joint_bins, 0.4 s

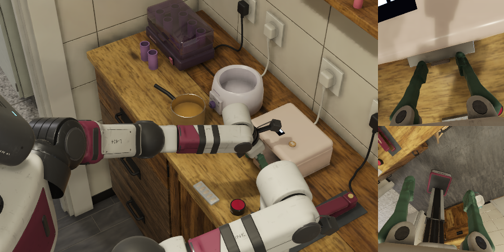R joints 108 -6 7 -156 105 -150, 510 92 372, 0 0 -100, 0 -100 0, 100. L joints 19 48 51 37 -61 26, 421 632 35, 27 26 -93, 71 -71 1, 60. Torso joints 830. Camera 521 -516 1305, -17 69 -71, 97 24 -1

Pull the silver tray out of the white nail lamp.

128 128 128 128 128 128 255 131 128 122 129 129 124 75 128
